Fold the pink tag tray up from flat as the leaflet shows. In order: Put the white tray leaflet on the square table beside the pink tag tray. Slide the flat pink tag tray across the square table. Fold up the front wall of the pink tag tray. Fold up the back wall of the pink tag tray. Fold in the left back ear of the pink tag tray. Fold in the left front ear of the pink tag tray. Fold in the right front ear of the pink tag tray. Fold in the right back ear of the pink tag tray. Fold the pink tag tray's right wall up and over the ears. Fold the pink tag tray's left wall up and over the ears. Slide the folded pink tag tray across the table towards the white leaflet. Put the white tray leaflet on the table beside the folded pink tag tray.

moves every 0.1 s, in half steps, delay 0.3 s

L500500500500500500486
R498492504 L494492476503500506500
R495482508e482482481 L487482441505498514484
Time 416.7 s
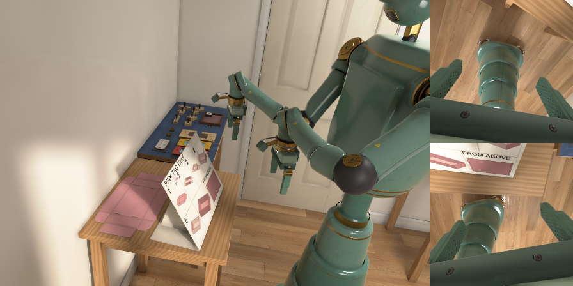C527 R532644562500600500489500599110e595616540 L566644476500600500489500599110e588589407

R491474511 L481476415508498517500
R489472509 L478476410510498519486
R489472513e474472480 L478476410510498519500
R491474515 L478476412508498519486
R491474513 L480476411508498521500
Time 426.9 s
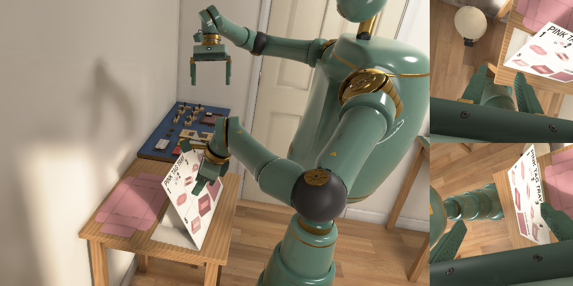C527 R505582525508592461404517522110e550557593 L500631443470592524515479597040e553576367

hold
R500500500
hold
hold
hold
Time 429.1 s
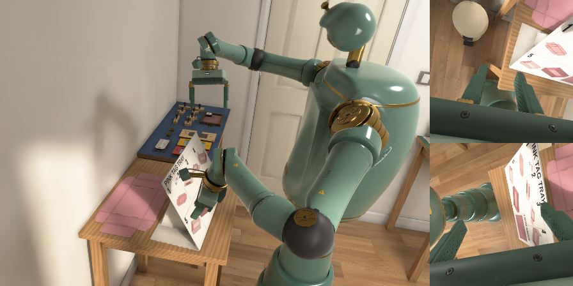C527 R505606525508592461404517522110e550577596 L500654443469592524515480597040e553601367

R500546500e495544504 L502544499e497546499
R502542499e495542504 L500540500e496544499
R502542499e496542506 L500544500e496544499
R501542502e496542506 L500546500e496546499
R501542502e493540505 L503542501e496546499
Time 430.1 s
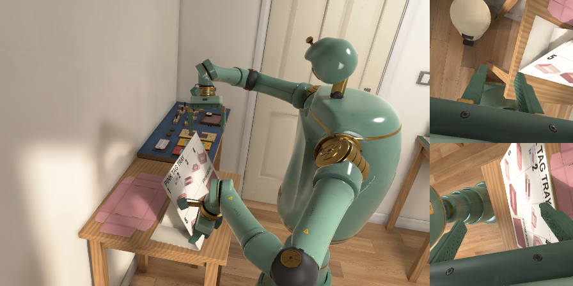C527 R505630525508592461404517522110e547599599 L500679443470592524515480597040e551625366

R500534500e492536507 L500534500e495542498
R501524502e493526505 L500522500e495532498
R503512501 L503512501e497520499
L503504501
hold
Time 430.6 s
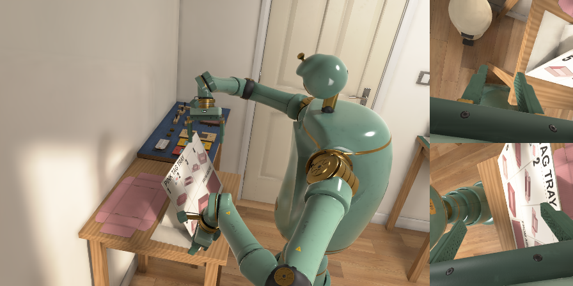C527 R505640525508592461404517522110e545609600 L500688443469592524515480597040e550636365

R502502499
hold
hold
R474506505500500500490
R448512510500500500480
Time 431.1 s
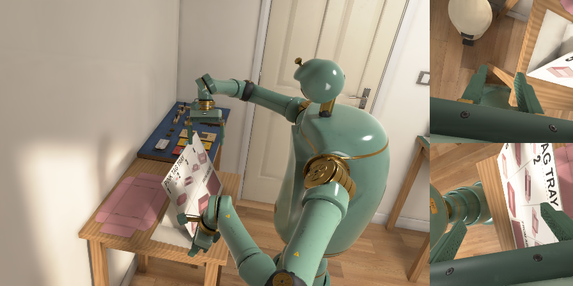C527 R505641525508592461404517522110e545609600 L500689443469592524515480597040e550637365

R435516513
R435516513500500500490
R435516513
R438520512500500500500
R453542500498500488500
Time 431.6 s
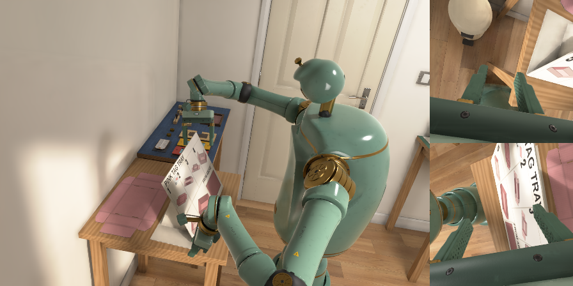C527 R494643527508592461404518522080e541611595 L500689443469592524515480597040e550637365

R473562489496502476495
R489566481494502470500
R501560478494500470485
R508548480494500470500
R511536483495500474500
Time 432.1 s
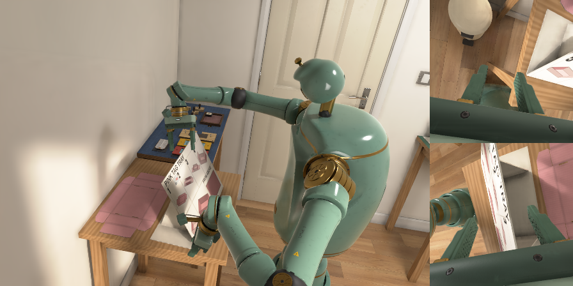C527 R482654528520589459407530521075e534616583 L500689443469592524515480597040e550637365

R507520491496500484500
hold
hold
R500498500501500502465
R500498500
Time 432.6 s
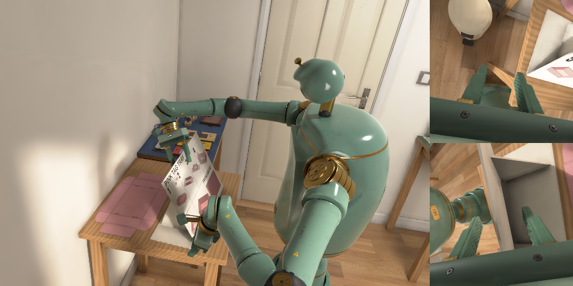C527 R484664524538580454416551519060e531620574 L500689443469592524515480597040e550637365

hold
hold
R503500501500500500475
hold
R500504500
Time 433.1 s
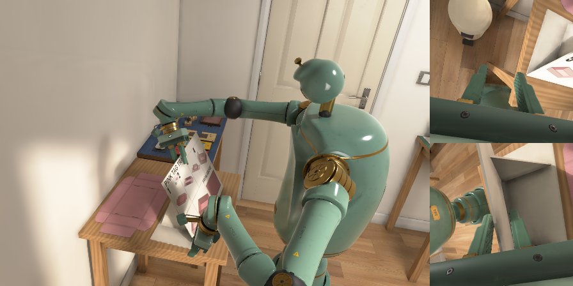C527 R484664524538581455415550519025e531620574 L500689443469592524515480597040e550637365

hold
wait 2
R502492499
R504478499500502500500
R509450497500510500500
R515428495499520498500 L502498499
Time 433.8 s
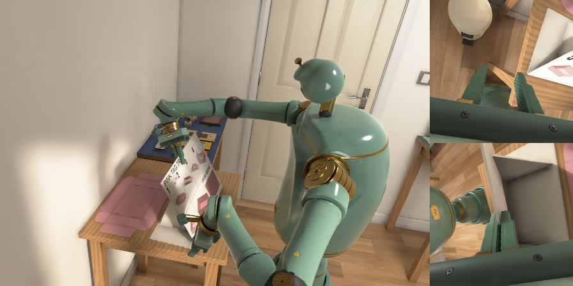C527 R484664524538581455416550519003e531620575 L500689443469592524515480597040e550637365

R513426495499528498500
R508442497499534498500
R505458502500536500500
R507468508500538500500
R508478516499538498500
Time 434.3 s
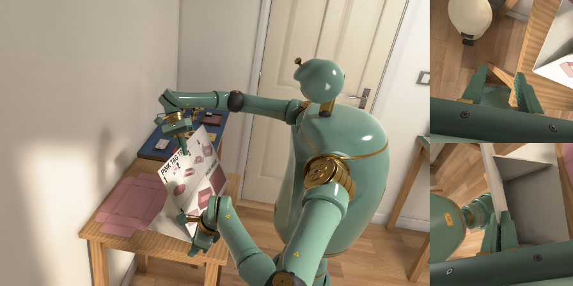C527 R486650523529581449420550533003e535614584 L500689443469592524515479597040e550637365

R509486520499536498500
R508490523499536498500
R508490523499536498500
R509492531499536498500
R507492544499536498500
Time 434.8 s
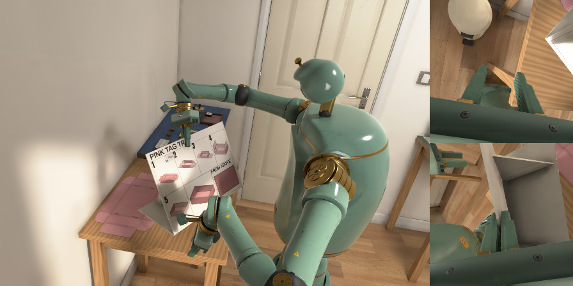C527 R487644526509581442436549559003e543612598 L500689443470592524515479597040e550637365

R507496561499536498500
R507498572499536498500
R507500578499536496500
R505498579499536496500
R505498579499536498500
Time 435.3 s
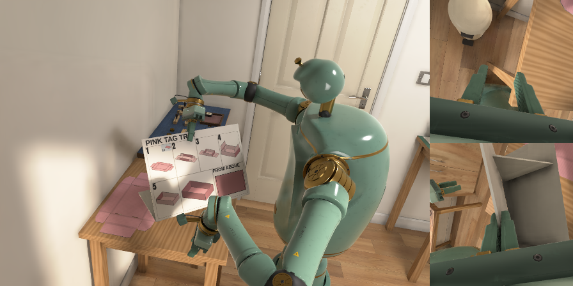C527 R489643538488581442461549577003e556612611 L500689443470592524515479597040e550637365

R505498579500536500500
R507498578499536498500
R508498576499536498500
R507498572499538498500
R506496564499536498500 L498500507500500500505
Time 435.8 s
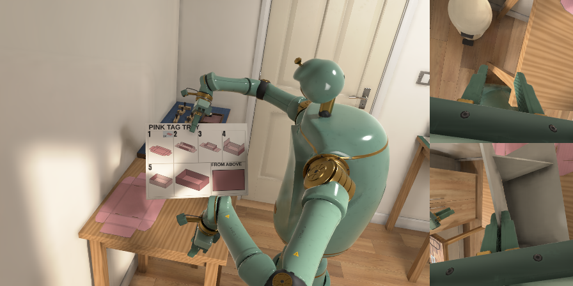C527 R490643559470581449490550586003e571612620 L500689443469592524515479597040e550637365

R505496538499520498500 L482508538498504507500
L467516574498508511500
L457520592497510514500
R500498500498500501500 L456518597497512516500
L460518595499512515500
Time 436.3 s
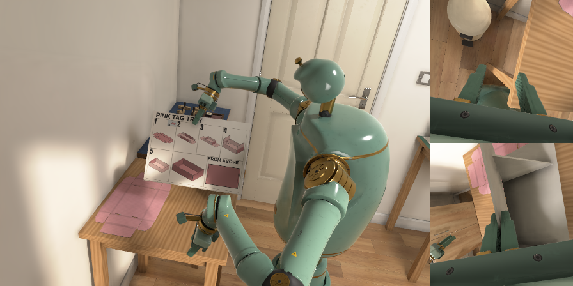C527 R492643574458581459514550586003e580611624 L498691448467591524517481597045e545643371

L460518595499510515505
L458518596498510518500
R499498498 L457520594498510518500
L459520593499510515500
R502498499498502501500 L462520595499512515505
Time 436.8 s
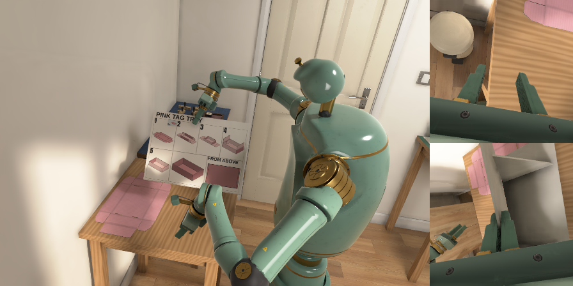C527 R491643574458581459514550585003e580611624 L486696474459587526529485595050e533656394

L460518595497512516500
L460516595498510518500
L460516595500510517500e483500587
L458516596499512515505e483492589
L457518594497512516500e488490591
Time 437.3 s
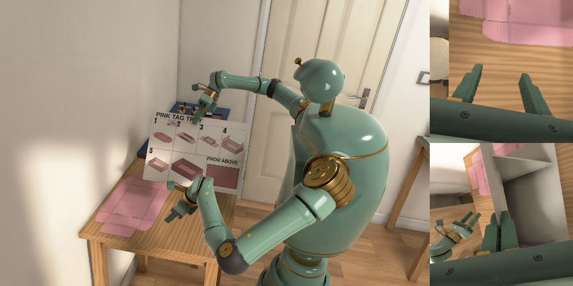C527 R491643574457581459514550585003e581611624 L476702499450582528540492592055e527662417

L462516588499510515500e494488589
R502496499 L477510555500506511500
L492500520
hold
hold
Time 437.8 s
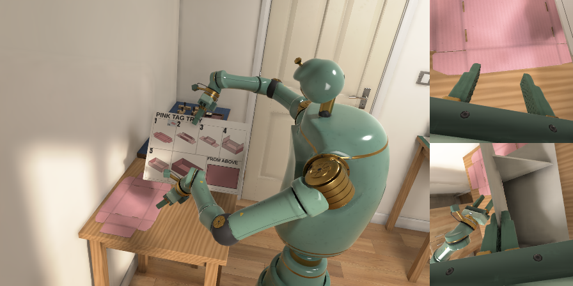C527 R491643574457581459514550585003e581611624 L465707523443575532548499588060e524659439

L499500498
hold
L485508501
L458524509
L437538514
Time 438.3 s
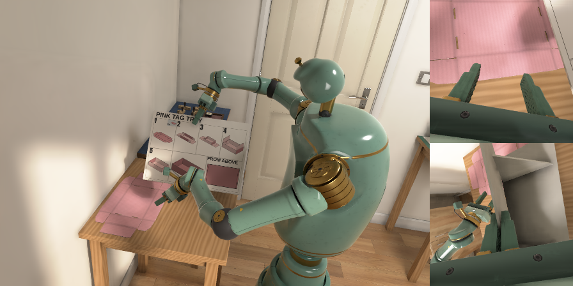C527 R491643574457581459514550585003e581611624 L465707524442575532549500587060e525659439

L431542514
L448536508
L475526503
L496524499
L500522500
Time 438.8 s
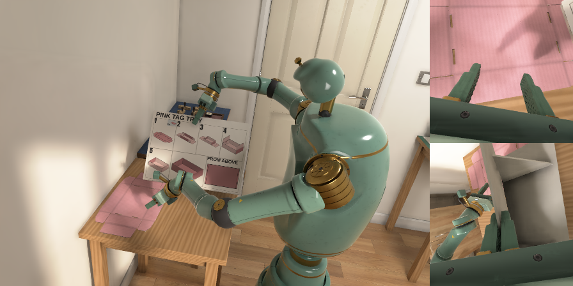C527 R491643574457581459514550585003e581611624 L452716527442575532549500587060e525654454

L511518496
L531514487
L553514475
L567514467e505540420
L576514462e510536422
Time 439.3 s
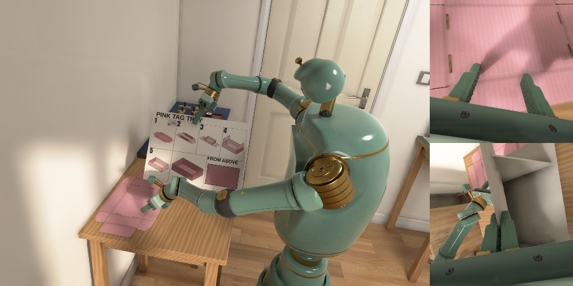C527 R492643574457581459514551585003e581611624 L451720527441574533549500587060e526656453

R500498500500500500500 L583514459
L589514457
L592514456
L596514455e536532436
L598514454e538530440
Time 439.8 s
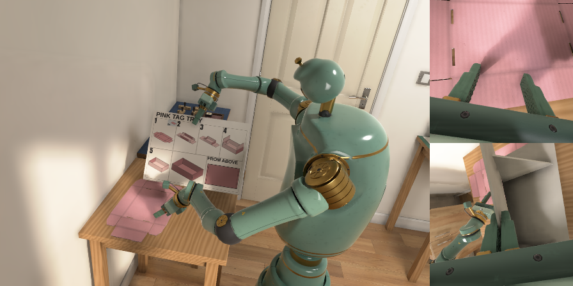C527 R491643574457581459514550585003e580611624 L469720518440573533549500587060e530666433

L598514454e543530444
L599514456e546528449
L595514457e545522454
L591514458e546520458
L585514459e545518460
